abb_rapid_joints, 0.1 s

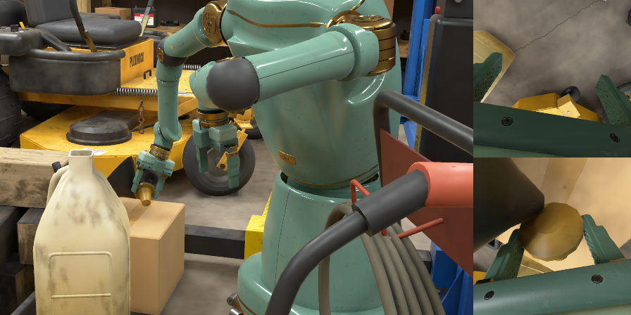R joints 23 74 -95 59 59 40 -64, 214 -638 334, 38 -1 -92, -91 18 -38, 66. L joints 110 5 -105 124 108 -93 147, 351 -16 597, -13 0 -99, 0 100 0, 110. Torso joints 35. Camera 1112 1127 1054, -55 -78 -29, -82 57 4
T_ROB_R: MoveAbsJ [23.3,73.9,-94.6,59.0,59.3,40.0,-63.8], vmax, fine, tool0;
T_ROB_R: g_MoveTo 65.6;
T_ROB_L: MoveAbsJ [110.0,5.3,-105.4,123.7,108.0,-92.8,147.4], vmax, fine, tool0;
T_ROB_L: g_MoveTo 110.0;
Set_torso [35.4];

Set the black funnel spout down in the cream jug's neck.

T_ROB_R: MoveAbsJ [22.3,76.3,-93.7,63.2,61.5,39.8,-66.8], vmax, fine, tool0;
T_ROB_R: g_MoveTo 56.2;
